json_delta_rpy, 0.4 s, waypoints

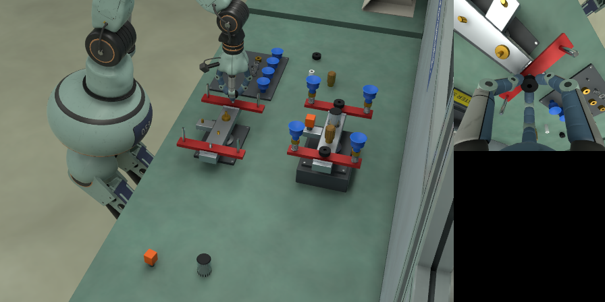R 346 -12 109, 0 0 -100, -22 98 0, 23, tips 0 -19 145, 17 10 146, -18 10 146. Base. Camera 780 -1466 1230, -22 71 -66, 96 29 -1

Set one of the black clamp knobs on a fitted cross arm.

{"arm": {"position": {"x": 0.5, "y": 0.7, "z": -8.9}, "grip": 0.06, "thumb": {"thumb_x": 0.0, "thumb_y": 17.2, "thumb_z": -8.1}, "index": {"index_x": -22.1, "index_y": -11.6, "index_z": -12.9}, "middle": {"middle_x": 21.9, "middle_y": -14.2, "middle_z": -13.2}}, "base": {"forward": -0.1, "left": 0.1, "turn_left": 0.0}}
